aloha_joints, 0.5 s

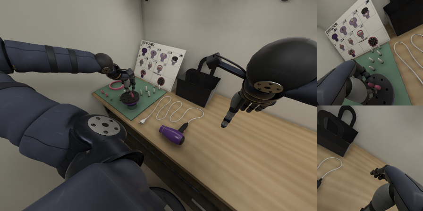R joints 113 7 -84 107 -102 98 -82, 435 76 235, 0 0 -100, 100 0 0, 96, tips 15 -12 123, 21 106 124, 4 106 125, -13 107 122, -28 104 102. L joints 49 135 -63 130 83 -38 43, 304 530 136, 1 0 -100, -89 -46 -1, 7, tips 15 -31 125, 16 -62 125, 7 -44 68, -10 -42 60, -21 -41 54. Torso joints 582. Base. Head 49 44. Camera 104 62 497, 47 54 -70, 76 -65 0
[0.855, 2.348, -1.091, 2.277, 1.451, -0.666, 0.746, 0.07, 0.015, -0.031, 0.125, 0.016, -0.062, 0.125, 0.007, -0.044, 0.068, -0.010, -0.042, 0.060, -0.021, -0.041, 0.054, 1.972, 0.125, -1.464, 1.865, -1.783, 1.711, -1.429, 1.00, 0.015, -0.012, 0.123, 0.021, 0.106, 0.124, 0.004, 0.106, 0.125, -0.013, 0.107, 0.122, -0.028, 0.104, 0.102, 0.582, 0.000, 0.000, 0.000, 0.859, 0.774]

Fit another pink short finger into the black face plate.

[0.856, 2.353, -1.077, 2.271, 1.477, -0.675, 0.728, 0.08, 0.015, -0.030, 0.125, 0.016, -0.063, 0.125, 0.007, -0.043, 0.073, -0.010, -0.040, 0.066, -0.021, -0.039, 0.058, 1.972, 0.125, -1.464, 1.865, -1.783, 1.711, -1.429, 1.00, 0.015, -0.012, 0.123, 0.021, 0.106, 0.124, 0.004, 0.106, 0.125, -0.013, 0.107, 0.122, -0.028, 0.104, 0.102, 0.582, 0.000, 0.000, 0.000, 0.859, 0.774]
